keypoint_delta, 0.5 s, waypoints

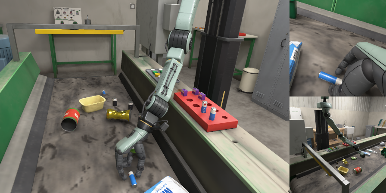R -23 570 577, 11 93 -36, -96 0 -29, 17, tips 19 31 149, 20 81 150, 8 53 89, -13 48 79. Base. Camera 590, 2 41 91, 100 -5 0

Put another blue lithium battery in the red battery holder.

R501503501483500496515500506t500507500i501490500m500500500r500500500
